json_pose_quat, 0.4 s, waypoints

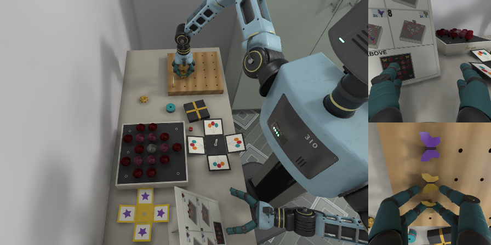R 177 -607 814, 0 0 -100, -94 33 0, 36, tips 18 -26 131, 19 26 131, -19 13 129, -19 -14 129. L 275 63 816, 80 -54 -26, -56 -83 0, 112, tips 19 66 131, 19 -66 131, -19 -66 131, -19 66 131. Base. Camera 483 142 1642, -20 -49 -85, -92 39 -1
{"right": {"position": [0.177, -0.607, 0.814], "rotation": [0.002, 0.577, -0.817, 0.001], "gripper": 0.036, "thumb": [0.018, -0.026, 0.131], "index": [0.019, 0.026, 0.131], "middle": [-0.019, 0.013, 0.129], "ring": [-0.019, -0.014, 0.129]}, "left": {"position": [0.275, 0.063, 0.816], "rotation": [0.178, 0.759, -0.233, 0.581], "gripper": 0.112, "thumb": [0.019, 0.066, 0.131], "index": [0.019, -0.066, 0.131], "middle": [-0.019, -0.066, 0.131], "ring": [-0.019, 0.066, 0.131]}, "base": [0.000, 0.000, 0.000]}

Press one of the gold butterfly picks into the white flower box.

{"right": {"position": [0.177, -0.607, 0.822], "middle": [-0.019, 0.003, 0.125], "ring": [-0.019, -0.005, 0.126]}, "left": {"position": [0.274, 0.063, 0.816], "rotation": [0.179, 0.759, -0.233, 0.581]}}
